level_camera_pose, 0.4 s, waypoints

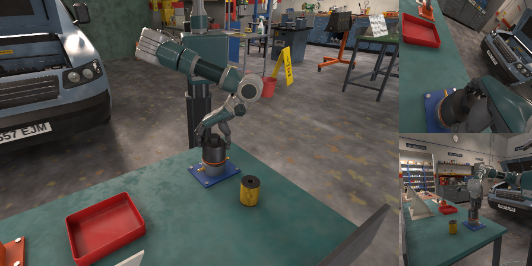R 34 418 650, 0 100 0, -97 0 24, 75, tips 16 1 124, 21 91 125, 4 91 126, -12 89 121, -28 89 109. Base. Camera 531, -2 50 87, 100 3 0
R509605412500600500403500524075t500500500i500500500m500500500r500500500l500500500 B500500500

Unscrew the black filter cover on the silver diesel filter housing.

R508604412500600500424500435058t500541496i499476498m501490499r500497500l500499500
